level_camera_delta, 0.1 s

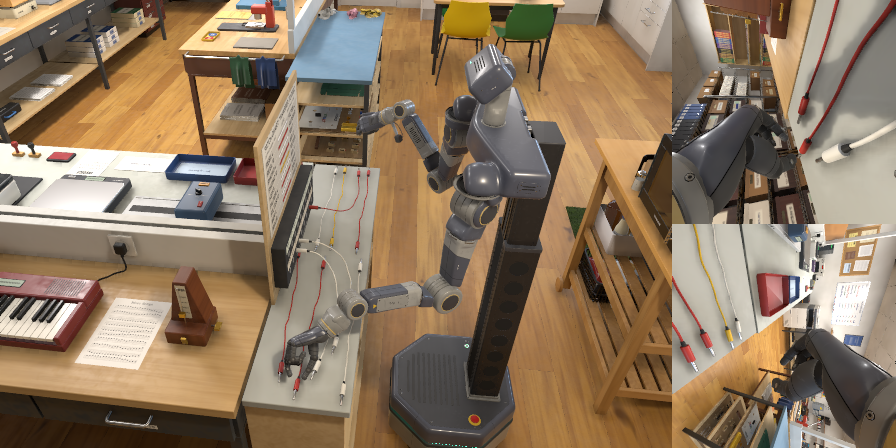R 111 1030 1956, -15 70 69, -98 0 -22, 12, tips 15 28 125, 15 66 125, 6 43 74, -10 40 66, -21 39 60. L -111 1177 875, -18 70 -69, 98 12 -13, 13, tips 16 -27 124, 16 -66 125, 7 -43 74, -9 -40 66, -22 -39 60. Base. Camera 1222, 0 61 79, 100 1 0

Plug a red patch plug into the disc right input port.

R500500500500500500499t500500500i500500500m500501500l501500499 L499505500t501500500i500500500m500500500l501500500 B500500500
